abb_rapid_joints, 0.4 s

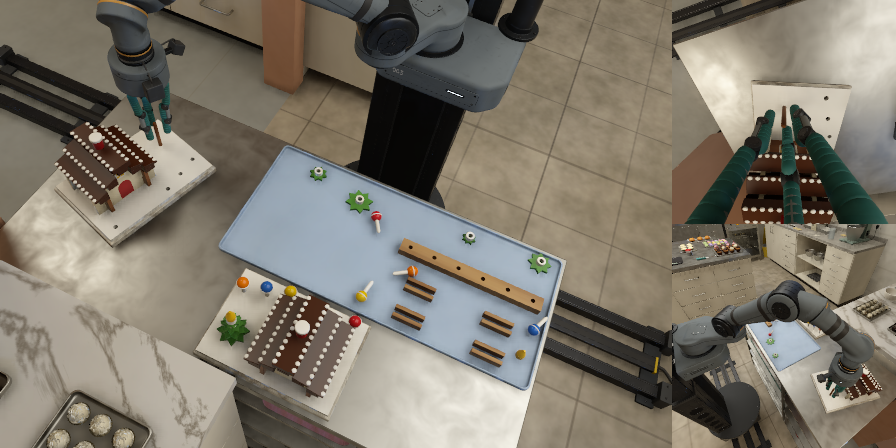R joints 22 32 50 72 -19 67 -100, 480 -429 81, 0 -1 -100, -48 88 -1, 28. Torso joints 755. Base. Camera 1061 177 1008, -50 -16 -85, -43 90 8
MoveAbsJ [21.6,31.7,49.9,72.1,-19.0,67.4,-100.0], vmax, fine, tool0;
g_MoveTo 28.5;
Set_torso [754.8];
Set_base [0.0,0.0,0.0];

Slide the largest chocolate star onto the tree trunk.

MoveAbsJ [22.0,31.2,48.3,72.1,-19.6,69.4,-100.6], vmax, fine, tool0;
g_MoveTo 32.5;
Set_base [0.0,-0.1,0.0];
